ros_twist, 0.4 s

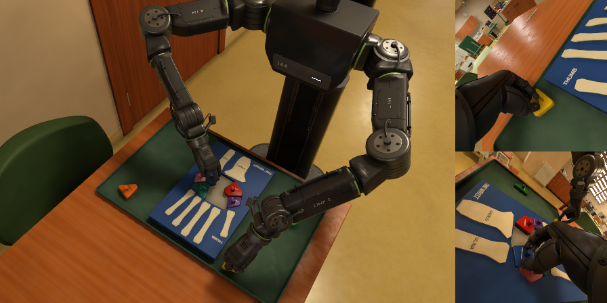R 470 -92 39, 1 4 -100, 37 93 4, 20, tips 12 23 104, 20 54 105, 5 55 105, -8 34 52, -18 33 47. L 662 114 33, 0 0 -100, -94 34 0, 4, tips 13 -31 105, 20 -48 106, 5 -47 106, -9 -33 53, -18 -33 48. Base. Camera 1009 244 948, -55 -29 -78, -54 84 6

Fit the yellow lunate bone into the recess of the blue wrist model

right_twist: {linear: {x: 0.017, y: -0.018, z: 0.076}, angular: {x: 0.00, y: 0.01, z: -0.06}}
right_gripper: {position: 0.019}
right_thumb: {thumb_x: 0.000, thumb_y: 0.009, thumb_z: 0.000}
right_index: {index_x: 0.000, index_y: 0.000, index_z: 0.000}
right_middle: {middle_x: 0.000, middle_y: 0.000, middle_z: 0.000}
right_ring: {ring_x: 0.000, ring_y: -0.001, ring_z: 0.005}
right_little: {little_x: 0.003, little_y: -0.002, little_z: 0.003}
left_twist: {linear: {x: -0.022, y: -0.015, z: 0.097}, angular: {x: 0.00, y: 0.00, z: -0.15}}
left_gripper: {position: 0.000}
left_thumb: {thumb_x: 0.000, thumb_y: 0.000, thumb_z: 0.000}
left_index: {index_x: 0.000, index_y: 0.000, index_z: 0.000}
left_middle: {middle_x: 0.000, middle_y: 0.000, middle_z: 0.000}
left_ring: {ring_x: 0.000, ring_y: 0.000, ring_z: -0.003}
left_little: {little_x: 0.001, little_y: 0.000, little_z: -0.004}
cmd_vel: {linear: {x: 0.000, y: 0.000}, angular: {z: 0.000}}
